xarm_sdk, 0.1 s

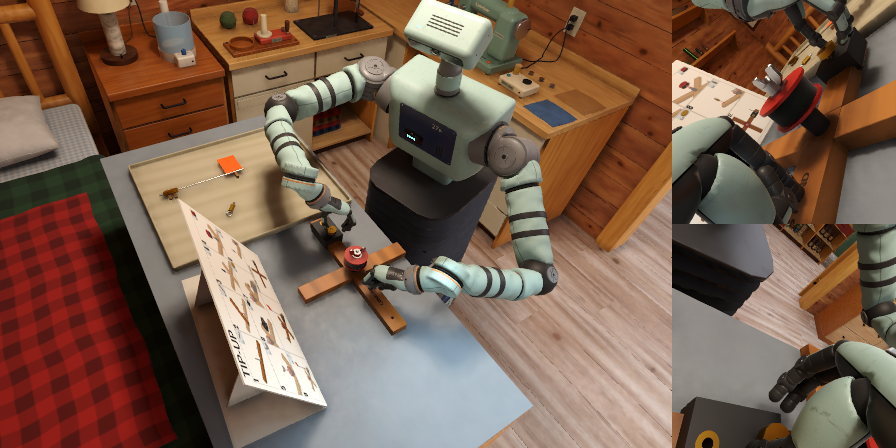R 468 -2 55, 0 0 -100, -70 71 0, 32, tips 13 13 104, 19 57 104, 5 58 104. L 530 177 29, 16 -30 -94, -42 84 -34, 0, tips 18 -37 67, 14 -40 104, 5 -36 63. Base. Camera 1070 494 913, -52 -43 -74, -69 72 7
right.set_servo_cartesian([468.1, -2.3, 55.3, -180.0, -0.2, -135.5])
right.set_gripper_position(335)
right.move_thumb(13.0, 13.3, 104.3)
right.move_index(19.2, 57.3, 104.1)
right.move_middle(5.2, 58.2, 103.8)
left.set_servo_cartesian([530.1, 177.1, 28.7, -160.0, 0.2, -153.2])
left.set_gripper_position(0)
left.move_thumb(17.6, -37.3, 67.2)
left.move_index(14.4, -40.0, 104.5)
left.move_middle(4.9, -36.3, 62.6)
base.move(0.0, 0.0, 0.0)

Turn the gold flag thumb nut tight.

right.set_servo_cartesian([459.6, 7.4, 55.1, -180.2, -0.4, -135.5])
right.set_gripper_position(227)
right.move_thumb(13.0, 17.2, 104.4)
right.move_index(19.9, 62.4, 105.3)
right.move_middle(5.7, 62.4, 105.0)
left.set_servo_cartesian([530.3, 178.3, 15.5, -161.0, 0.1, -153.2])
left.move_thumb(17.6, -37.4, 67.2)
left.move_index(16.1, -32.7, 102.1)
left.move_middle(4.9, -36.1, 62.6)
base.move(0.0, 0.1, 0.0)
